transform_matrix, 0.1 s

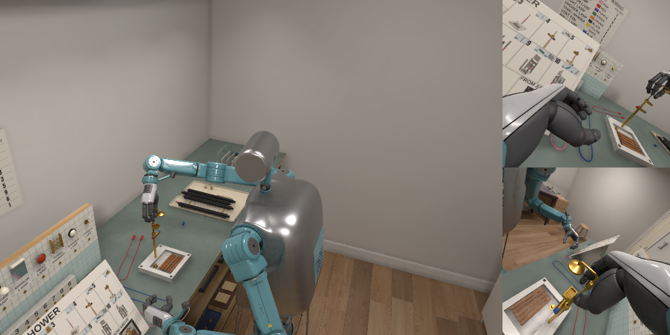R 541 44 235, -16 8 -98, -21 97 11, 23, tips 15 28 124, 21 65 125, 4 66 125. L 348 303 111, 36 -89 -26, -93 -38 0, 31, tips 15 -23 125, 21 -70 125, 4 -70 125. Base. Camera -218 1090 1125, 28 -84 -46, -94 -35 6
right matrix: -0.964 -0.213 -0.162 0.541 -0.227 0.971 0.077 0.044 0.141 0.111 -0.984 0.235; gripper: 0.023; thumb: 0.015 0.028 0.124; index: 0.021 0.065 0.125; middle: 0.004 0.066 0.125
left matrix: 0.101 -0.926 0.365 0.348 -0.240 -0.378 -0.894 0.303 0.966 0.002 -0.260 0.111; gripper: 0.031; thumb: 0.015 -0.023 0.125; index: 0.021 -0.070 0.125; middle: 0.004 -0.070 0.125
base: 0.000 0.000 0.000

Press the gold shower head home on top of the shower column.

right matrix: -0.964 -0.213 -0.162 0.541 -0.227 0.971 0.078 0.044 0.141 0.112 -0.984 0.235; thumb: 0.016 0.028 0.124; index: 0.021 0.066 0.125; middle: 0.004 0.066 0.126
left thumb: 0.016 -0.023 0.125; middle: 0.004 -0.069 0.125
